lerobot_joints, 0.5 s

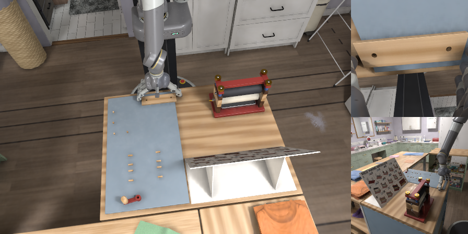R joints -8 27 -12 134 2 30 80, 401 -23 26, -12 -2 -99, -16 -99 3, 152, tips 0 -101 171, 30 99 173, 0 100 173, -30 100 173. Torso joints 805. Base. Camera 1213 -7 1055, -54 4 -84, 13 99 -4
{"j1.pos": -8.1, "j2.pos": 27.1, "j3.pos": -11.9, "j4.pos": 134.4, "j5.pos": 1.8, "j6.pos": 30.4, "j7.pos": 79.7, "grip.pos": 100, "thumb_x.pos": 0.0, "thumb_y.pos": -101.2, "thumb_z.pos": 170.6, "index_x.pos": 30.3, "index_y.pos": 99.4, "index_z.pos": 172.6, "middle_x.pos": 0.0, "middle_y.pos": 99.8, "middle_z.pos": 172.8, "ring_x.pos": -30.3, "ring_y.pos": 100.1, "ring_z.pos": 173.1, "t1.pos": 805.4, "forward.pos": 0.0, "left.pos": 0.0, "turn_left.pos": 0.0}

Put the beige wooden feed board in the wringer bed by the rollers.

{"j1.pos": -9.4, "j2.pos": 28.1, "j3.pos": -13.0, "j4.pos": 132.8, "j5.pos": -0.3, "j6.pos": 33.3, "j7.pos": 80.1, "grip.pos": 100, "thumb_x.pos": 0.0, "thumb_y.pos": -102.2, "thumb_z.pos": 170.4, "index_x.pos": 30.3, "index_y.pos": 99.0, "index_z.pos": 173.0, "middle_x.pos": 0.0, "middle_y.pos": 100.1, "middle_z.pos": 172.4, "ring_x.pos": -30.3, "ring_y.pos": 100.0, "ring_z.pos": 173.2, "t1.pos": 805.4, "forward.pos": 0.1, "left.pos": 0.0, "turn_left.pos": 0.0}
